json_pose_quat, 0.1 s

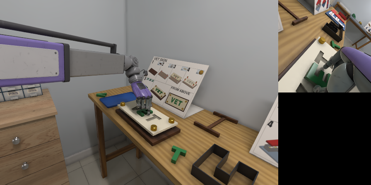R 713 154 70, 0 0 -100, -7 -100 0, 25, tips 15 17 122, 15 79 123, 6 37 86, -9 32 78, -18 32 70. Base. Camera 306 -305 391, 59 73 -36, 78 -62 2
{"arm": {"position": [0.713, 0.154, 0.070], "rotation": [0.002, -0.999, 0.033, 0.002], "gripper": 0.025, "thumb": [0.015, 0.017, 0.122], "index": [0.015, 0.079, 0.123], "middle": [0.006, 0.037, 0.086], "ring": [-0.009, 0.032, 0.078], "little": [-0.018, 0.032, 0.070]}, "base": [0.000, 0.000, 0.000]}

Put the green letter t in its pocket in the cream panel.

{"arm": {"position": [0.710, 0.141, 0.092], "rotation": [0.000, -1.000, 0.024, -0.016], "gripper": 0.018, "thumb": [0.015, 0.025, 0.122], "index": [0.015, 0.075, 0.122], "middle": [0.006, 0.037, 0.087], "ring": [-0.009, 0.032, 0.077]}}
